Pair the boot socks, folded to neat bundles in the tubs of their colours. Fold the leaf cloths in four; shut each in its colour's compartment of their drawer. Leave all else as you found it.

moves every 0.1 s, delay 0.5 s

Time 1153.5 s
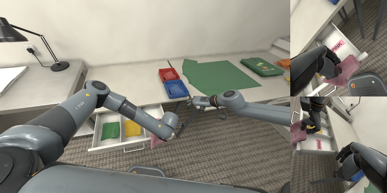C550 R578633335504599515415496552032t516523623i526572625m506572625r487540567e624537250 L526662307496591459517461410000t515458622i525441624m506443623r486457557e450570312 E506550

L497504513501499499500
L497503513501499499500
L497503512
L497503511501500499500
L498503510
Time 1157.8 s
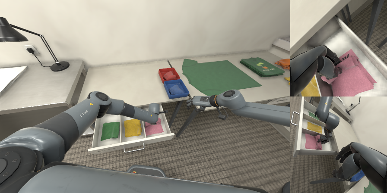C550 R578633335504599515415496552032t516523623i526572625m506572625r487540567e624537250 L516689340507591460518459411000t515458622i525441624m506443623r486457557e449581307 E506550

L499502509499500500500
L498501508
L499500505
L499500503
hold
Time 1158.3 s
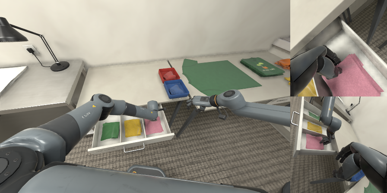C550 R578633335504599515415496552032t516523623i526572625m506572625r487540567e624537250 L515691347508591458518458411000t515458622i525441624m506443623r486457557e452583305 E506550

hold
hold
hold
hold
L500499500502500500500
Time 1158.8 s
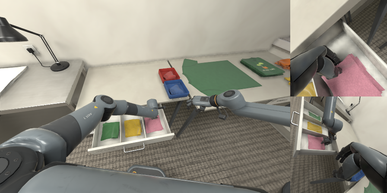C550 R578633335504599515415496552032t516523623i526572625m506572625r487540567e624537250 L515692350508590458518457412000t515458622i525441624m506443623r486457557e455584305 E506550

L500499500504500500500t505478490i499512496m500511495r500500501
L500499501505500500500t503495497i500503498m500502498r500501505
L500498501505499501500t501506501i500499500m500498501r500502508
L499498501504499501500t501514501i501492500m500491501r500500506
L499499501504500501500t501519501i501488501m500486501r500501505
Lt500514501i501490501m500490501r500501503
L500500500501500500500t500505500i500496500m500496500
